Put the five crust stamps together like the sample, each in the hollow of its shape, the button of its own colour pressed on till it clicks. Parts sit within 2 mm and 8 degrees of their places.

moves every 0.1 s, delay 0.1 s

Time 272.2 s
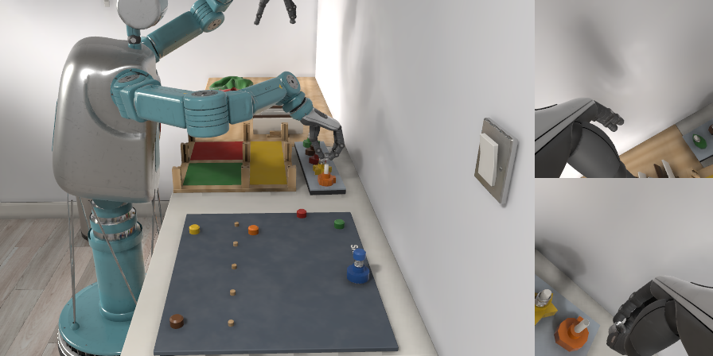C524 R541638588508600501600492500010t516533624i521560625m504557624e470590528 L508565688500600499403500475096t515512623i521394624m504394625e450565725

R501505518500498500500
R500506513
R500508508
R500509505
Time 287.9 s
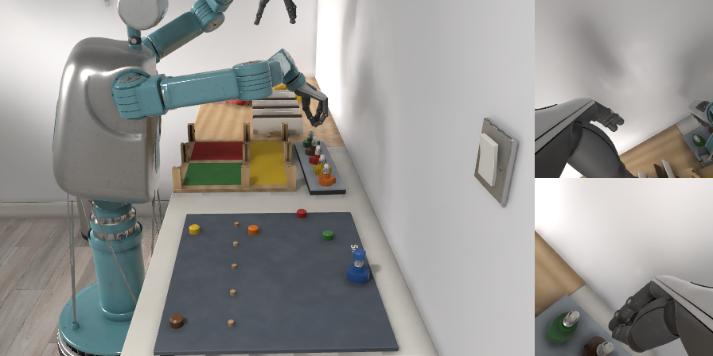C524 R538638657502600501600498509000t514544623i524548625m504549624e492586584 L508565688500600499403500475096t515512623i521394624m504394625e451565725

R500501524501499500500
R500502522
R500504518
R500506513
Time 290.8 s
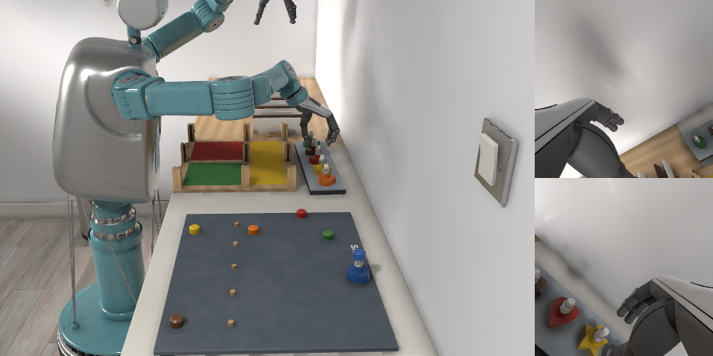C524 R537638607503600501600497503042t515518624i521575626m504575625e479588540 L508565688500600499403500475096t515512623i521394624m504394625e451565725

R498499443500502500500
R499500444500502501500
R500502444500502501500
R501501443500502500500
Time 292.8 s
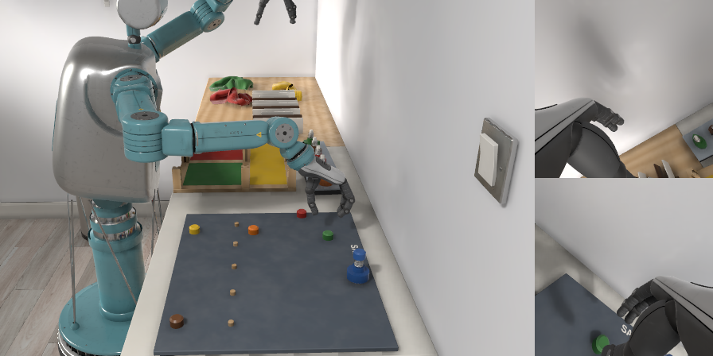C524 R536649522502600501600498494042t515518624i521575626m504575625e439598510 L508565688500600499403500475096t515512623i521394624m504394625e450564725

R501515496
R500513498
R500511499
R500508500
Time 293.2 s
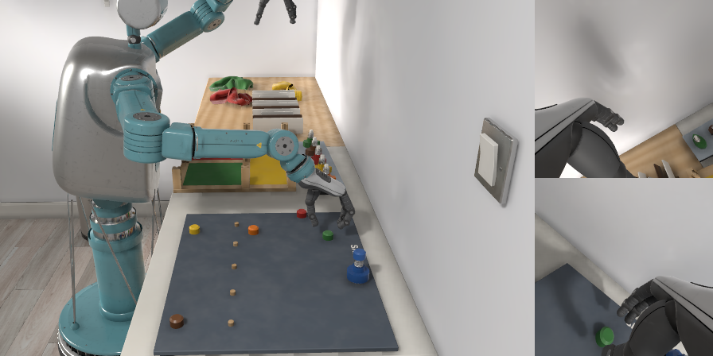C524 R536655521502600501600498494042t515518624i521575626m504575625e439598510 L508565688500600499403500475096t515512623i521394624m504394625e450564725

R500506500
R501504500
hold
hold
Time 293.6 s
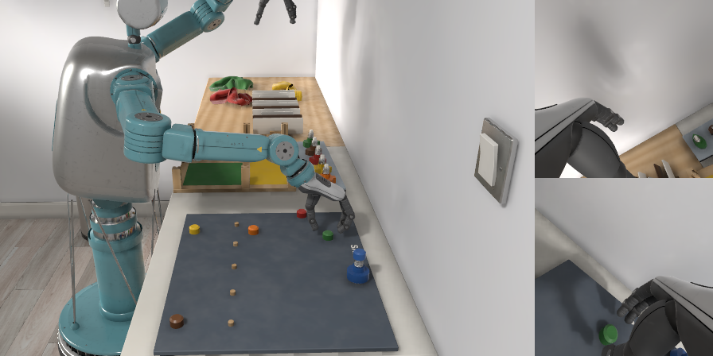C524 R536657521502600501600498494042t515518624i521575626m504575625e440598510 L508565688500600499403500475096t515512623i521394624m504394625e450564725

hold
R500501501
R500503500
R500505500
R500507500
R500508501
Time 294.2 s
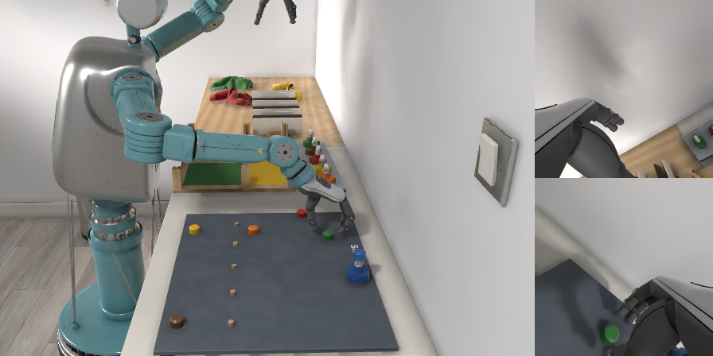C524 R536658521503600501600498494042t515518624i521575626m504575625e440598510 L508565688500600499403500475096t515512623i521394624m504394625e450564725

R499508501
R499507500
R499504500
R500502500
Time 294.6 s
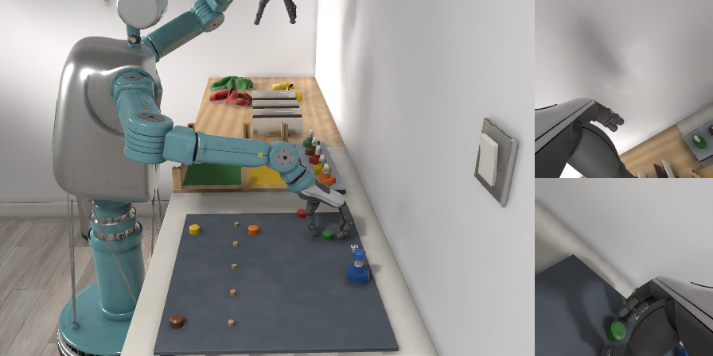C524 R536661521502600501600498494042t515518624i521575626m504575625e440599510 L508565688500600499403500475096t515512623i521394624m504394625e450564725

hold
hold
Rt500506500i500494500m500494500
Rt500512500i500488500m500489500
R501501499t500512500i500488500m500488500
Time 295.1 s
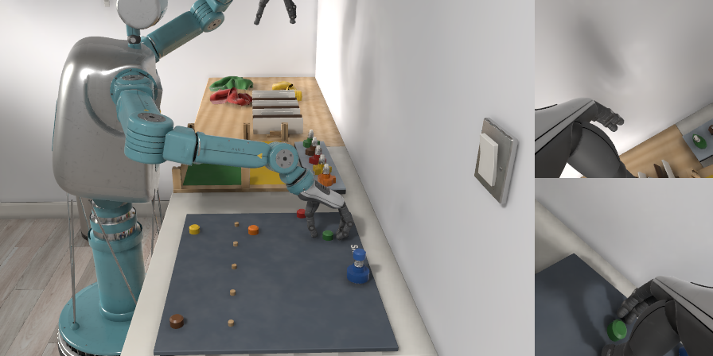C524 R536661521502600501600498494033t515522624i521570626m504570625e440599510 L508565688500600499403500475096t515512623i521394624m504394625e450564725

Rt500506500i500494500m500495500
R500501500t500504500i500497500m500496500
Rt500502499i500497499m500500499
Rt501505498i500494498m500498499
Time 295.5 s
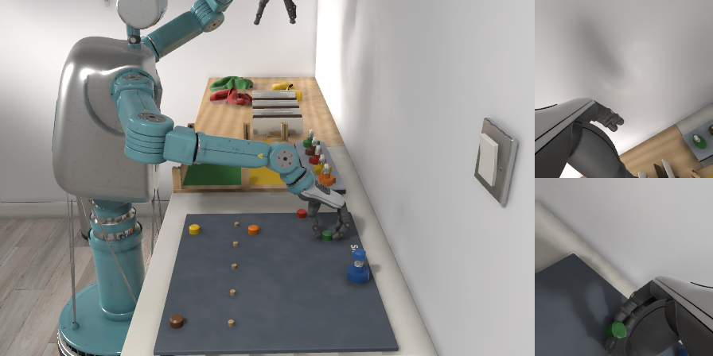C524 R536661521502600501600498494021t515528625i521564626m504563625e440599510 L508565688500600499403500475096t515512623i521394624m504394625e450564725

Rt501509498i500492498m500498499
Rt501510498
Ri499493498m500498499
Rt501510498i499492498m500497500
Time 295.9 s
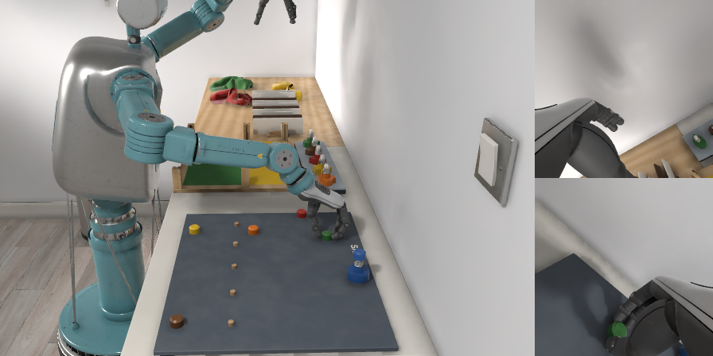C524 R536662521502600501600498494019t515529624i522563626m504563625e440599510 L507565688500600499403500475096t515512623i521394624m504394625e450564725

Rt501507499i499494499m500498500
hold
Rt501508498i500493498m500498499
R500500500t501507498
R500498500t501506498i500495498
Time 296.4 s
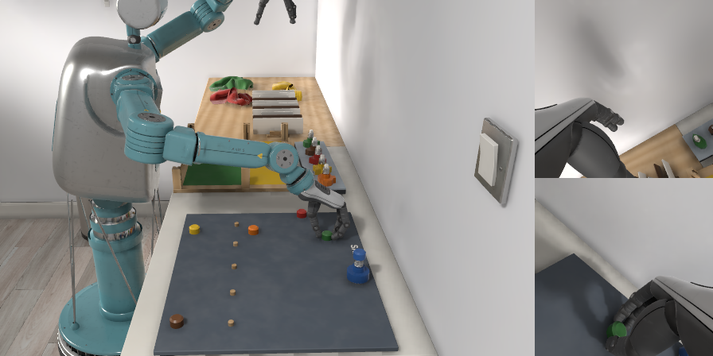C524 R536661521502600501600498494018t515529624i521562626m504562625e440599510 L508565688500600499403500475096t515512623i521394624m504394625e450564725

R500496500t501505499m500499500
R500495500
R500495500t502509498i499494498m500498499
R501496500t502509498
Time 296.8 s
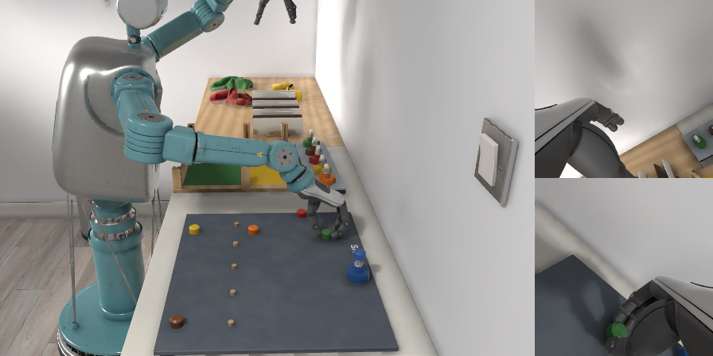C524 R536660521503600501600498494019t515528624i522562625m504562625e440598510 L508565688500600499403500475096t515512623i521394624m504394625e450564725

R501497500t502507499i499496499m500499500
hold
R500499499i500495499
Rt500506498m501499499
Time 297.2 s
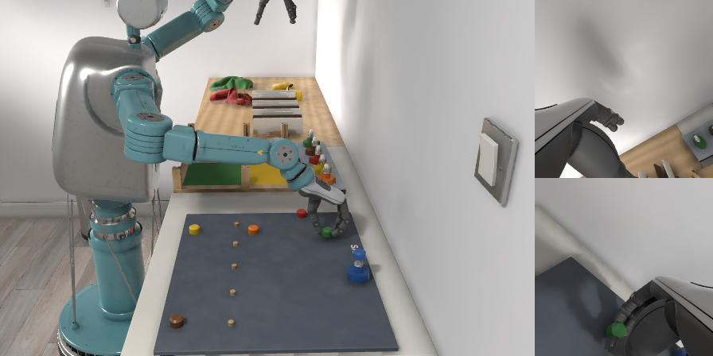C524 R536659521503600501600498494019t516529625i521563626m504562625e440598510 L508565688500600499403500475096t515512623i521394624m504394625e450564725

Rt500505499i500495499
Rt500504499i499496499
hold
R500497501
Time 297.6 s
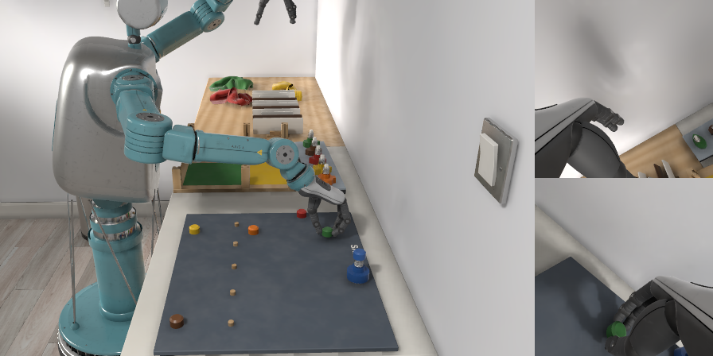C524 R536659521503600501600498494019t515528625i521562626m505562625e440598510 L508565688500600499403500475096t515512623i521394624m504394625e450564725

R500493501t500505499
R500487500
R500482501
R500477506
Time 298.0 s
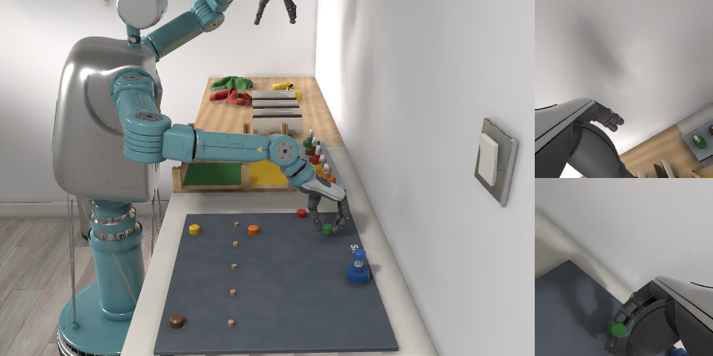C524 R536655521503600501600497494019t515528625i521562626m505562625e439598510 L508565688500600499403500475096t515512623i521394624m504394625e450564725

R500473513
R500470522
R501470530
R502478541500499500500
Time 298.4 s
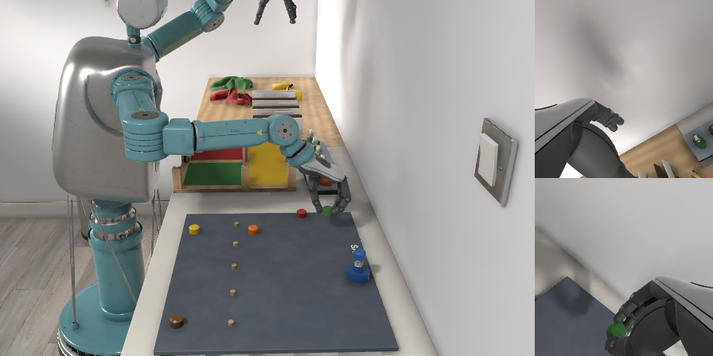C524 R536644528503600501600497494019t515528625i521562626m505562625e440597510 L508565688500600499403500475096t515512623i521394624m504394625e450564725

R502489550500498500500
R502497554500498501500
R501500554500498501500t501507498i500495498
R501501554500498500500
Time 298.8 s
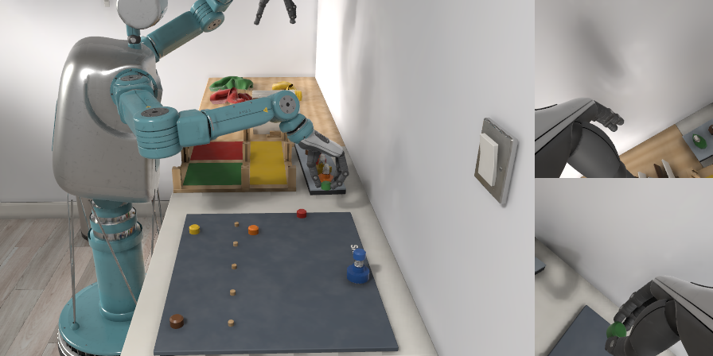C524 R537639548502600500600498496019t515528625i521562626m505562625e449596513 L508565688500600499403500475096t515512623i521394624m504394625e450564725

R502500555501498500500t501508498i500494498m500498499e527495514
R501500555501498500500
R501499554500498500500
R499499553500497500500
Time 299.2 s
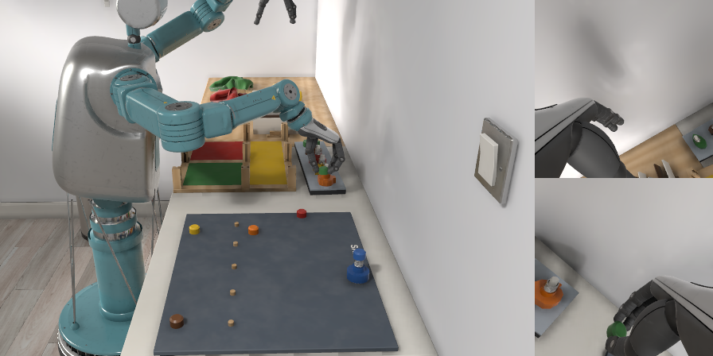C524 R537639571502600501600498499019t515529624i521562625m504562624e461595520 L508565688500600499403500475096t515512623i521394624m504394625e450564725

R499498554e531493526
R499499555500498500500
R499500555500498500500
R500502554500498500500
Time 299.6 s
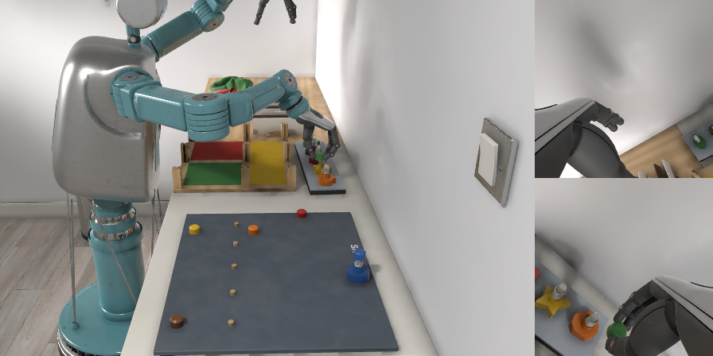C524 R537639593502600501600498502019t515529624i521562625m504562624e474592532 L507565688501600499403500475096t515512623i521394624m504394625e450564725

R501502554500498500500
R501501554500498500500e526495540
R500499553500498500500
R500498551500498499500
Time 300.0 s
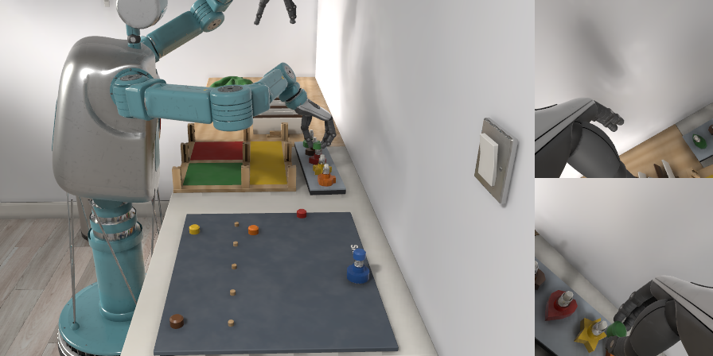C524 R537639616502600501600498504019t515529624i521562625m504562624e485591549 L508565688500600499403500475096t515512623i521394624m504394625e450564725

R500499548500498500500
R501500545501498500500
R501500543501498500500e510497538
R500500541500498499500
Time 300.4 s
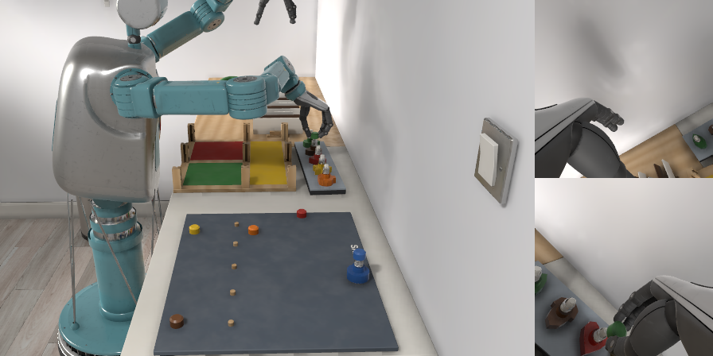C524 R537639636502600501600498507019t515529624i521562625m504562624e490591565 L508565688500600499403500475096t515512623i521394624m504394625e450564725

R500499539500498499500
R500500536
R501500533
R501500530500499500500
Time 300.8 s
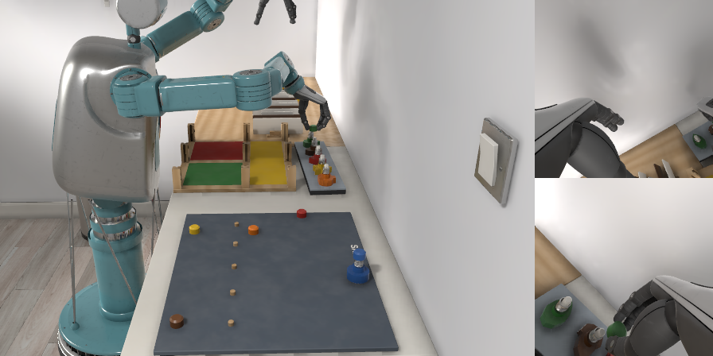C524 R537639652502600501600498509019t515529624i521562625m504562624e492591580 L508565688500600499403500475096t515512623i521394624m504394625e450564725

R501501528
R501502525e499499524
R501503522501499499500
R500503517
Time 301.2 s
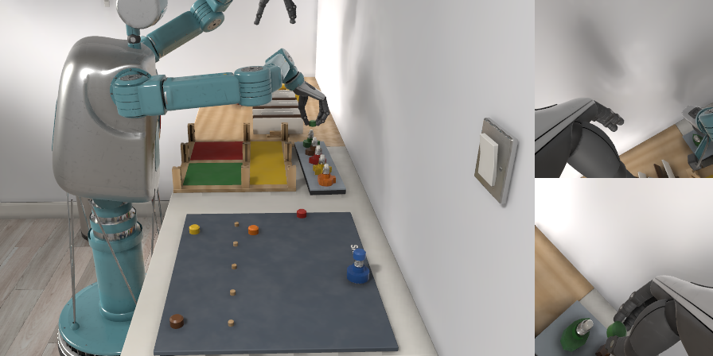C524 R538640663502600500599498510019t515529624i521562625m504562624e492591590 L508565688500600499403500475096t515512623i521394624m504394625e450564725

R500504513
R500506508500500500500
R501508504
R501508502
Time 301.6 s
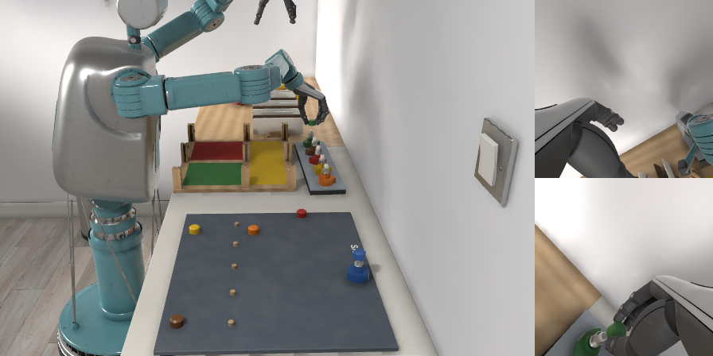C524 R538642668502600501599498511019t515529624i521562625m504562624e492593594 L508565688500600499403500475096t515512623i521394624m504394625e450564725

R500507501
R500505501
R500503500
hold
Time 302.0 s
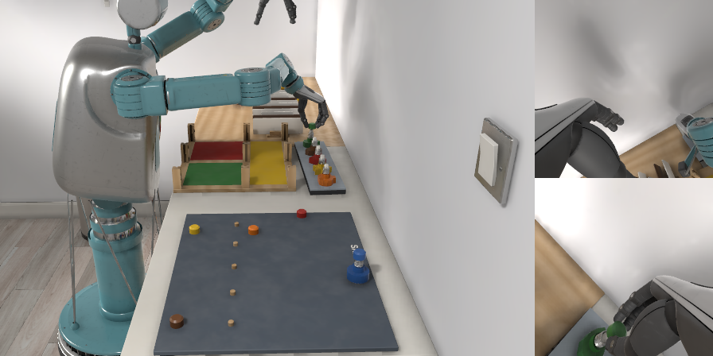C524 R538644668502600501599498511019t515529624i521562625m504562624e492594595 L508565688500600499403500475096t515512623i521394624m504394625e450564725

hold
hold
R499501500
R498501501
hold
